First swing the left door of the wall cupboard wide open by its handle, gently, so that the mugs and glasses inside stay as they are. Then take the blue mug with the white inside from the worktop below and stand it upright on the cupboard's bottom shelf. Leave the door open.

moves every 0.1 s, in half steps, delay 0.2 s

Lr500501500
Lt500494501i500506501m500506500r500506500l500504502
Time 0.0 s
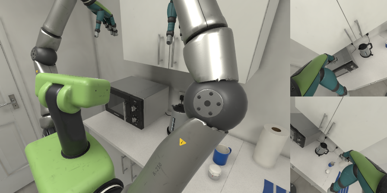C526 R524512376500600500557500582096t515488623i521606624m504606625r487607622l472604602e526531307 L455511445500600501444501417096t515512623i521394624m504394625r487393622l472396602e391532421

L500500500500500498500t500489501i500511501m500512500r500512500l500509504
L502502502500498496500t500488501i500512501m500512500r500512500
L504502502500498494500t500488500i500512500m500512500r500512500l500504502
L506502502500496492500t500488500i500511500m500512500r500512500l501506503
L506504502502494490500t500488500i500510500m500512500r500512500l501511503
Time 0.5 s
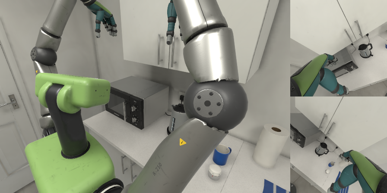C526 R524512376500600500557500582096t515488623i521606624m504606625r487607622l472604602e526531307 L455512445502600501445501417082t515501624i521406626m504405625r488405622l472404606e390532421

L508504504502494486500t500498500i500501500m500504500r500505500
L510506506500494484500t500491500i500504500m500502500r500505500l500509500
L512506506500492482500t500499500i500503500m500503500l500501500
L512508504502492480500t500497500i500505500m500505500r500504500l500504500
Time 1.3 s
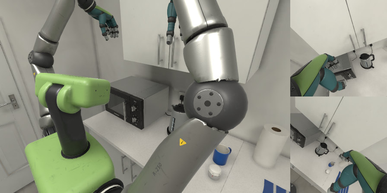C526 R524512376500600500557500582096t515488623i521606624m504606625r487607622l472604602e526531307 L460514447524597503455514412050t515485625i521421626m504421625r488422622l473420609e383537426

L518510506501488472500t499506500i500498500m500501500e489530534
L520512506501488472500e491532534
L520514508501488472500t500504500m500499500e493532532
L518514508501488470500e495532532
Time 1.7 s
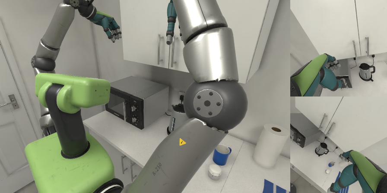C526 R524512376500600500557500582096t515488623i521606624m504606625r487607622l472604602e526531307 L465516448543590507467523408040t515479624i521425625m504424625r488422622l473420609e380543433

L518514506501486470500e499532532
L520514506501486472500e503530530
L522514505501488472500e505528528
L520514508501488472500e505530528
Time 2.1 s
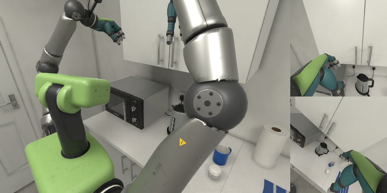C526 R524512376500600500557500582096t515488623i521606624m504606625r487607622l472604602e526531307 L470518450561578514483530406045t515483624i521423625m504423625r488422622l473420609e379550440

L520514508501488472500e509528526
L520512508501488470500e507524522
L522512505501488470500
L520514506501488472500
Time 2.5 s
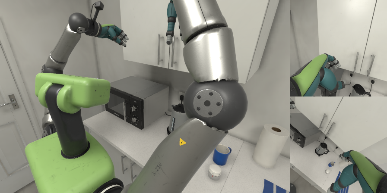C526 R524512376500600500557500582096t515488623i521606624m504606625r487607622l472604602e526531307 L475521452575563521498533406045t515483624i521423625m504423625r488422622l473420609e380557446

L520516508501486472500
L522516507501486472500
L524514505501488470500
L524514505501488470500
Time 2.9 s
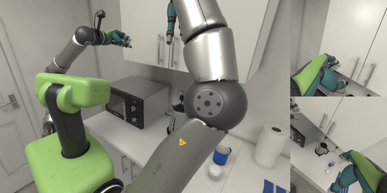C526 R524512376500600500557500582096t515488623i521606624m504606625r487607622l472604602e526531307 L480523453584545529515532407045t515483624i521423625m504423625r488422622l473420609e381560449

L524514505501486472500
L524516505501486472500
L522516505501488472500
L524514505501488472500e528494503
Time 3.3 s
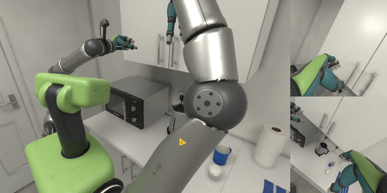C526 R524512376500600500557500582096t515488623i521606624m504606625r487607622l472604602e526531307 L485525455589525538531528409045t515483624i521423625m504423625r488422622l473420609e385561451

L524514505501486470500e534490501
L526514503501486470500
L524514503501488472500
L522512505501488474500
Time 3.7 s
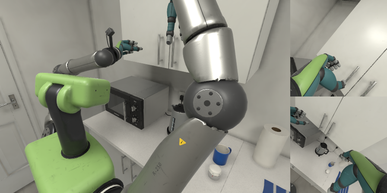C526 R524512376500600500557500582096t515488623i521606624m504606625r487607622l472604602e526531307 L490528456588505547545521413045t515483624i521423625m504423625r488422622l473420609e391560452

L520512506501488474500
L520510506501490476500
L520510506502492480500e544506507
L518508504502492482500e550522517
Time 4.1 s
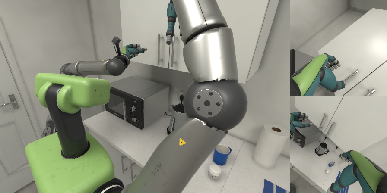C526 R524512376500600500557500582096t515488623i521606624m504606625r487607622l472604602e526531307 L495530458583487555556511418045t515483624i521423625m504423625r488422622l473420609e400559453

L514508504502492484500e553534521
L512506504500494486500e546532517
L508506504500494488500e536526513
L506506502500496490500e528520507
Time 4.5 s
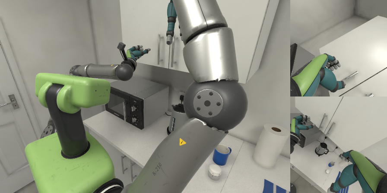C526 R524512376500600500557500582096t515488623i521606624m504606625r487607622l472604602e526531307 L498531458576475560562504422045t515483624i521423625m504423625r488422622l473420609e411563456

L506504500502498494500e520514506
L504500500502498496500e514508504
L502500500
hold
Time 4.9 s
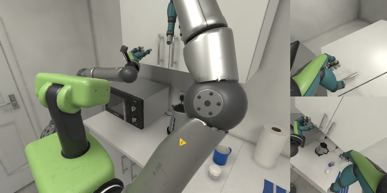C526 R524512376500600500557500582096t515488623i521606624m504606625r487607622l472604602e526531307 L499532459573470562565499424045t515483624i521423625m504423625r488422622l473420609e417568458

hold
L504500502
L508500506e512512506
L514500514e518524510
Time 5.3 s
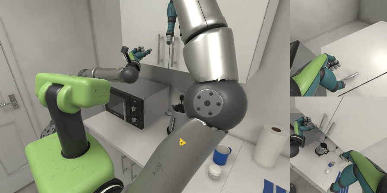C526 R524512376500600500557500582096t515488623i521606624m504606625r487607622l472604602e526531307 L500532459572469562565499424045t515483624i521423625m504423625r488422622l473420609e418568458

L518500520e522528509
L525498523e524530509
L527500525e526532507
L529500527e528532507
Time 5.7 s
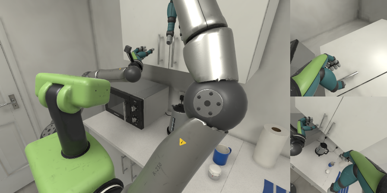C526 R524512376500600500557500582096t515488623i521606624m504606625r487607622l472604602e526531307 L503532462572469562565499424045t515483624i521423625m504423625r488422622l473420609e421573459

L527500525e528532505
L527500525e528530503
L529500527e528530503
L529500527e528530501
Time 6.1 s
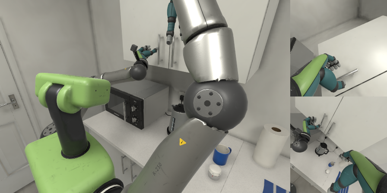C526 R524512376500600500557500582096t515488623i521606624m504606625r487607622l472604602e526531307 L509532468572470562565499424045t515483624i521423625m504423625r488422622l473420609e427579461

L529500523e530530499
L527500521e530530499
L522500519e528528497
L516500516e522522497
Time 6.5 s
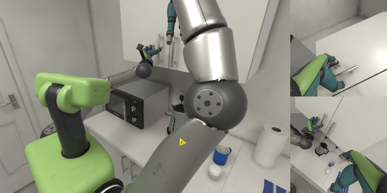C526 R524512376500600500557500582096t515488623i521606624m504606625r487607622l472604602e526531307 L516532474572469562565499424045t515483624i521423625m504423625r488422622l473420609e433586461

L510500508e514516498
L504500502
hold
hold
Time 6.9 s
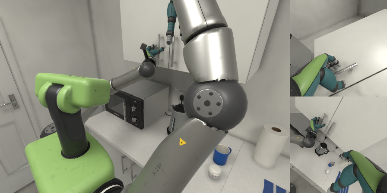C526 R524512376500600500557500582096t515488623i521606624m504606625r487607622l472604602e526531307 L519532476572469562565499424045t515483624i521423625m504423625r488422622l473420609e438591461

L500500500
Lt500497500i500502500m500502500r500503500l500502500
L500500502t500495500i500505500m500505500r500505500l500505500e504508500
L500500504t500495500r500505500e506512500
Lt500496500i500505500m500505500r500505500l500505500e504508500
Lt500496500i500505500m500505500r500505500l500505500
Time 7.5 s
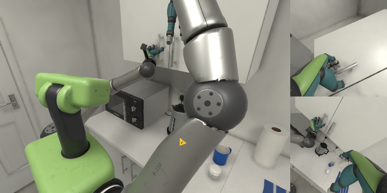C526 R524512376500600500557500582096t515488623i521606624m504606625r487607622l472604602e526531307 L519532476572469562565499424040t515481624i521426625m504426625r488425622l473423609e439592461

Li500505500m500505500r500505500l500505500
Lt500496500i500505500m500505500r500505500l500505500
Lt500496500i500505500m500505500r500505500l500505500
Lt500496500i500505500m500505500r500505500l500505500
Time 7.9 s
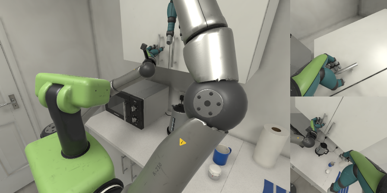C526 R524512376500600500557500582096t515488623i521606624m504606625r487607622l472604602e526531307 L519532477572469562565499424029t515476624i521432625m504432625r488432622l473429609e439593461

Lt500496500i500505500m500505500r500505500l500505500
Lt500496500i500505500m500505500r500505500l500505500
Lt499496500i500505500m500505500r500505500l500505500
Lt499495500i500505500m500505500r500505500l500505500
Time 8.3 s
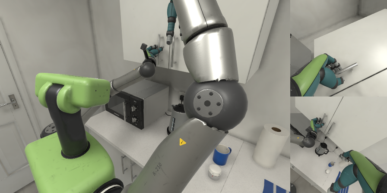C526 R524512376500600500557500582096t515488623i521606624m504606625r487607622l472604602e526531307 L519532477572469562565499424018t516471624i521438625m504439625r488438622l472436609e439593461

Lt500495500i500505500m500505500r500505500l500505500
Lt500495500i500501500m500505500r500505500l500505500
Lt500495500m500505500r500505500l500505500
Lt500495500l500501500
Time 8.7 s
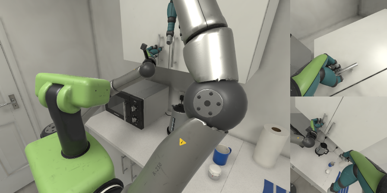C526 R524512376500600500557500582096t515488623i521606624m504606625r487607622l472604602e526531307 L519532477572469562565499424007t515466624i521443626m504445625r488445622l472442609e439593461

Lt501495498i500505498m500501499r500504500l501502499
Lt502483493i499512495m500503497l501503499
Lt503473487i499517493m500506496
L498500498t503471486i499518493m500506497
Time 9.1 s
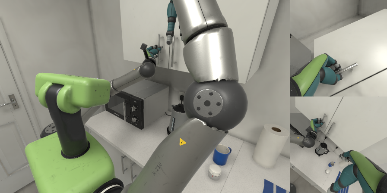C526 R524512376500600500557500582096t515488623i521606624m504606625r487607622l472604602e526531307 L519532477572469562565499424001t515462625i521443626m504449625r488450622l472445610e439593461

L496502496t503474487l501503499e506514500
L492500496i497518492m501504498e508520500
L490498494500502500500r500501500e504518500
L488500492i494518492l501503499e502516502
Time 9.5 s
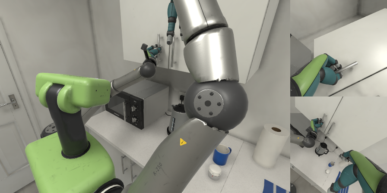C526 R524512376500600500557500582096t515488623i521606624m504606625r487607622l472604602e526531307 L520532477572470562565499424000t517457623i525446625m504453622r488452622l472446609e440594460

L486500492500502500500l502503499e502516502
L484500490500502498500e500516502
L482496486500504498500t500474487i491518491e498514502
L478496485e494510504
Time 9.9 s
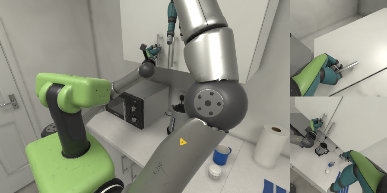C526 R524512376500600500557500582096t515488623i521606624m504606625r487607622l472604602e526531307 L519533477573470561564499423000t518458623i529447625m505454622r488453622l473447609e441598460

L478498485502502500500
L478500487502504500500t502475488i500517493m500503499l503502499
L478502489500504500500
L476502489498504500500
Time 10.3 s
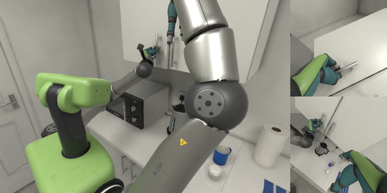C526 R524512376500600500557500582096t515488623i521606624m504606625r487607622l472604602e526531307 L517532474575470559562499421000t516457623i518447625m505454622r488453622l472447609e441600461

L474502487498506498500i501518492l501501499
L472502487500506498500
L472500487500506500500
L470500487500506500500t501475488l499500500
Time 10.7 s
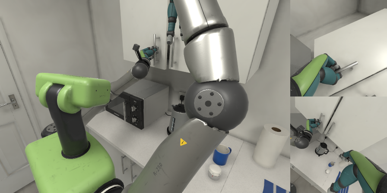C526 R524512376500600500557500582096t515488623i521606624m504606625r487607622l472604602e526531307 L514532472577469556558499419000t516457623i519447625m505455622r488453622l473447609e438601462

L468500487500508500500e474502509
L468500489500508500500e472500509
L470498491500508500500m500503498
L470498491498508500500t503475487
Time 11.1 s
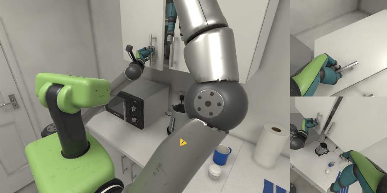C526 R524512376500600500557500582096t515488623i521606624m504606625r487607622l472604602e526531307 L508532468580469551554499416000t516456622i522448625m505455622r488453622l473447608e434602463

L468498491498508500500
L466498491500508500500m501503499
L466500493500510500500
L466500493500510500500e464504509
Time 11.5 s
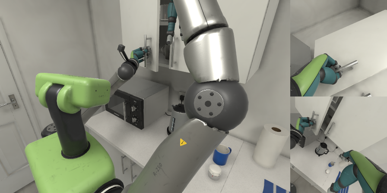C526 R524512376500600500557500582096t515488623i521606624m504606625r487607622l472604602e526531307 L502532465583470547548499413000t515454622i522448625m504455622r488453622l473447608e430603465

L464500493500510500500m500504498
L462500493500510500500
L464500493500508500500
L466500495500508500500
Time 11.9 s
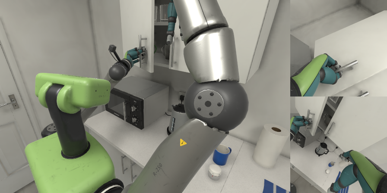C526 R524512376500600500557500582096t515488623i521606624m504606625r487607622l472604602e526531307 L496532462586469540542499409000t516454622i522448625m505455623r488453622l473447608e424604466

L468500497498510500500
L470500499498508500500
L474500499500506500500e470504503
L478500501500506500500
